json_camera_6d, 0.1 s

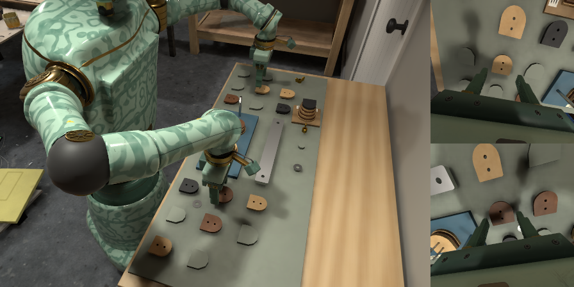R 10 116 806, 0 71 70, -32 67 -67, 60. L 161 -230 1117, 1 71 70, -31 67 -68, 62. Base. Camera 686, 0 -71 -70
{"right": {"position": [0.010, 0.116, 0.806], "rotation": [0.948, 0.222, -0.230, -0.320, 0.667, -0.673], "gripper": 0.060}, "left": {"position": [0.161, -0.230, 1.117], "rotation": [0.950, 0.214, -0.226, -0.312, 0.668, -0.676], "gripper": 0.062}, "base": [0.000, 0.000, 0.000]}

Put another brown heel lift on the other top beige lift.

{"right": {"position": [0.009, 0.122, 0.811], "rotation": [0.948, 0.221, -0.231, -0.319, 0.667, -0.673], "gripper": 0.060}, "left": {"position": [0.161, -0.230, 1.116], "rotation": [0.950, 0.214, -0.226, -0.312, 0.667, -0.676], "gripper": 0.062}, "base": [0.000, 0.000, 0.000]}
